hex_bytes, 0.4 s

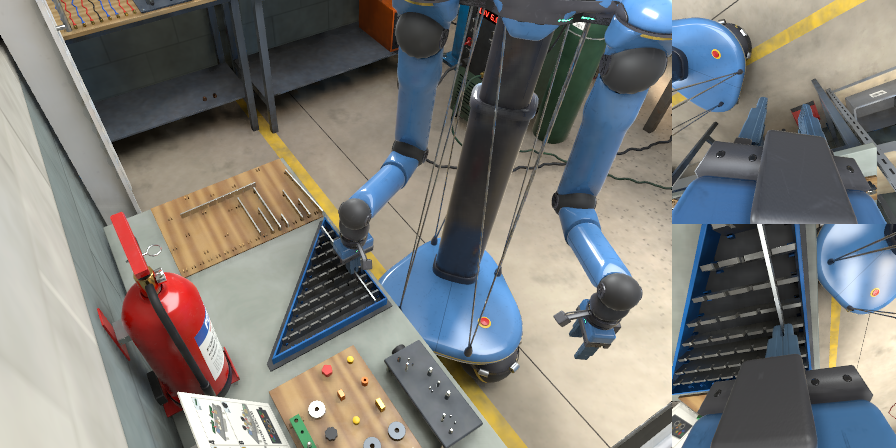R 27 1103 792, -2 100 3, 86 0 50, 3. L 554 1077 546, 0 100 0, -10 0 -100, 46. Base. Camera 1154, -1 76 65, 100 2 0

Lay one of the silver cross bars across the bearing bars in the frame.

8097FE85A8157C87EDFFF80080080080080080081B800800800
